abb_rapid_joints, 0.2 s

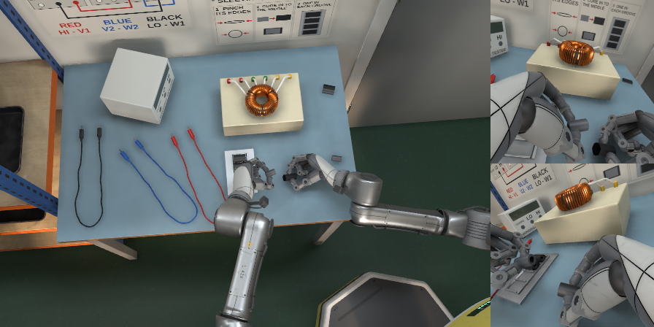R joints 18 11 -43 91 -11 -38 104, 653 50 19, 29 78 -56, 94 -35 0, 4, tips 17 36 122, 18 66 124, 7 47 77, -11 44 68. L joints 38 44 -48 96 66 -36 47, 684 107 72, -14 -68 -72, -98 20 0, 4, tips 17 -37 122, 19 -65 123, 7 -48 68, -11 -47 60. Torso joints 751. Base. Camera 394 355 1382, 26 -15 -95, -56 -83 -2
T_ROB_R: MoveAbsJ [18.4,10.7,-43.4,90.6,-11.2,-38.0,103.5], vmax, fine, tool0;
T_ROB_R: g_MoveTo 4.4;
T_ROB_R: Set_thumb [17.2,35.8,122.5];
T_ROB_R: Set_index [18.3,66.0,124.1];
T_ROB_R: Set_middle [7.0,46.9,76.6];
T_ROB_R: Set_ring [-10.8,44.3,68.2];
T_ROB_L: MoveAbsJ [38.3,44.4,-48.4,96.4,66.1,-35.7,47.3], vmax, fine, tool0;
T_ROB_L: g_MoveTo 3.7;
T_ROB_L: Set_thumb [17.4,-36.6,121.8];
T_ROB_L: Set_index [18.5,-64.9,123.4];
T_ROB_L: Set_middle [7.2,-48.2,67.7];
T_ROB_L: Set_ring [-10.7,-46.9,60.3];
Set_torso [750.8];
Set_base [0.0,0.0,0.0];

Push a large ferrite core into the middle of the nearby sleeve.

T_ROB_R: MoveAbsJ [18.3,10.7,-43.4,90.7,-11.2,-37.9,103.5], vmax, fine, tool0;
T_ROB_R: g_MoveTo 2.0;
T_ROB_R: Set_thumb [17.2,36.9,122.3];
T_ROB_R: Set_index [18.4,64.4,123.6];
T_ROB_R: Set_middle [6.9,46.9,78.6];
T_ROB_R: Set_ring [-10.8,43.3,69.6];
T_ROB_L: MoveAbsJ [40.2,43.4,-50.5,88.0,87.0,-34.8,23.0], vmax, fine, tool0;
T_ROB_L: g_MoveTo 0.0;
T_ROB_L: Set_thumb [17.4,-43.5,119.7];
T_ROB_L: Set_index [19.5,-58.1,120.9];
T_ROB_L: Set_middle [7.2,-47.9,67.9];
T_ROB_L: Set_ring [-10.7,-47.0,60.3];
